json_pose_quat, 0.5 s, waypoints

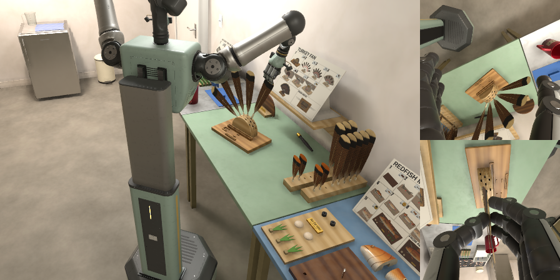R 512 -406 418, 3 26 -96, -85 51 11, 0, tips 0 -9 144, 23 7 146, 0 7 146, -23 6 147. L 479 199 563, 0 0 -100, 99 16 0, 126, tips 0 76 145, 23 -74 147, 0 -74 147, -23 -74 147. Base. Camera -1193 -636 1120, 80 26 -54, 32 -95 1
{"right": {"position": [0.512, -0.406, 0.418], "rotation": [0.079, -0.481, 0.867, 0.108], "gripper": 0.000, "thumb": [0.000, -0.009, 0.144], "index": [0.023, 0.007, 0.146], "middle": [0.000, 0.007, 0.146], "ring": [-0.023, 0.006, 0.147]}, "left": {"position": [0.479, 0.199, 0.563], "rotation": [0.001, -0.648, -0.761, 0.003], "gripper": 0.126, "thumb": [0.000, 0.076, 0.145], "index": [0.023, -0.074, 0.147], "middle": [0.000, -0.074, 0.147], "ring": [-0.023, -0.074, 0.147]}, "base": [0.000, 0.000, 0.000]}

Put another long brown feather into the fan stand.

{"right": {"position": [0.513, -0.403, 0.408], "rotation": [0.075, -0.480, 0.867, 0.109], "thumb": [0.000, -0.003, 0.142], "index": [0.023, 0.003, 0.145], "middle": [0.000, 0.003, 0.145], "ring": [-0.023, 0.001, 0.145]}, "left": {"position": [0.479, 0.199, 0.564], "rotation": [0.001, -0.653, -0.757, 0.003]}, "base": [-0.001, 0.000, 0.000]}
